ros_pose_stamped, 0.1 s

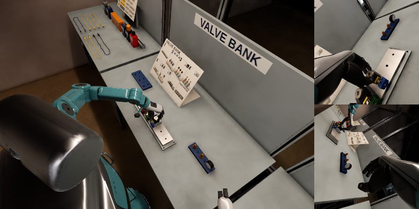R 481 -260 172, 50 19 -85, 45 78 44, 30, tips 15 24 125, 24 69 125, 6 69 125. L 459 270 107, 0 0 -100, -93 36 0, 19, tips 15 -30 125, 24 -63 126, 6 -63 126. Base. Camera 182 -229 977, 30 53 -79, 87 -49 0
right_pose: {position: {x: 0.4807, y: -0.2601, z: 0.1721}, orientation: {x: 0.285, y: 0.917, z: 0.169, w: 0.220}}
right_gripper: {position: 0.0298}
right_thumb: {thumb_x: 0.0151, thumb_y: 0.0242, thumb_z: 0.1248}
right_index: {index_x: 0.0238, index_y: 0.0691, index_z: 0.1254}
right_middle: {middle_x: 0.0064, middle_y: 0.0691, middle_z: 0.1253}
left_pose: {position: {x: 0.4585, y: 0.2701, z: 0.1071}, orientation: {x: 0.564, y: -0.826, z: -0.002, w: 0.001}}
left_gripper: {position: 0.0186}
left_thumb: {thumb_x: 0.0147, thumb_y: -0.0296, thumb_z: 0.1248}
left_index: {index_x: 0.0238, index_y: -0.0631, index_z: 0.1256}
left_middle: {middle_x: 0.0062, middle_y: -0.0633, middle_z: 0.1259}
base: {forward: 0.0000, left: 0.0000, turn_left: 0.000}

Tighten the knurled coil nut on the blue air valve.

right_pose: {position: {x: 0.4807, y: -0.2599, z: 0.1722}, orientation: {x: 0.285, y: 0.917, z: 0.169, w: 0.220}}
right_gripper: {position: 0.0300}
right_thumb: {thumb_x: 0.0147, thumb_y: 0.0240, thumb_z: 0.1244}
right_index: {index_x: 0.0235, index_y: 0.0694, index_z: 0.1256}
left_pose: {position: {x: 0.4590, y: 0.2710, z: 0.1071}, orientation: {x: 0.384, y: -0.923, z: -0.002, w: 0.000}}
left_gripper: {position: 0.0029}
left_thumb: {thumb_x: 0.0169, thumb_y: -0.0416, thumb_z: 0.1212}
left_index: {index_x: 0.0228, index_y: -0.0591, index_z: 0.1246}
left_middle: {middle_x: 0.0063, middle_y: -0.0589, middle_z: 0.1236}
